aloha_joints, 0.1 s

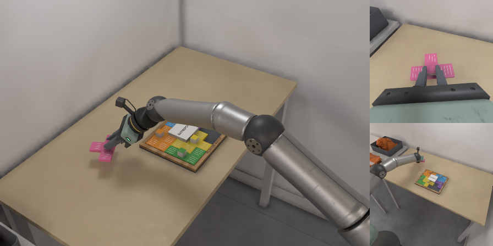R joints 4 58 -4 53 50 36 114, 876 6 86, 66 35 -66, 46 -89 0, 21. Torso joints 385. Base. Camera 129 688 965, 43 -64 -63, -83 -55 -1
[0.077, 1.010, -0.063, 0.922, 0.872, 0.633, 1.998, 0.19, 0.385, 0.000, 0.000, 0.000]

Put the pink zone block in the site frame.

[0.140, 0.893, -0.031, 1.123, 0.912, 0.566, 1.917, 0.00, 0.385, 0.000, 0.000, 0.000]
